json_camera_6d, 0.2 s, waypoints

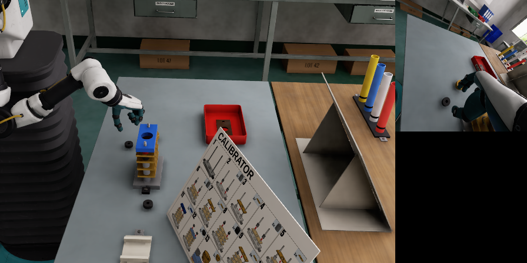R -227 -24 1370, -4 81 59, 69 -41 60, 43, tips 15 18 124, 23 76 125, 6 76 125, -10 40 66, -22 39 60. Base. Camera 1683, 3 -81 -58
{"arm": {"position": [-0.227, -0.024, 1.370], "rotation": [-0.725, -0.425, 0.543, 0.688, -0.405, 0.602], "gripper": 0.043, "thumb": [0.015, 0.018, 0.124], "index": [0.023, 0.076, 0.125], "middle": [0.006, 0.076, 0.125], "ring": [-0.010, 0.040, 0.066], "little": [-0.022, 0.039, 0.060]}, "base": [0.000, 0.000, 0.000]}

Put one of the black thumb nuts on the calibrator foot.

{"arm": {"position": [-0.229, -0.008, 1.385], "rotation": [-0.724, -0.423, 0.545, 0.689, -0.405, 0.601], "gripper": 0.044, "thumb": [0.015, 0.018, 0.124], "index": [0.023, 0.076, 0.125], "middle": [0.006, 0.075, 0.125], "ring": [-0.010, 0.040, 0.066], "little": [-0.021, 0.039, 0.059]}, "base": [0.000, 0.000, 0.000]}
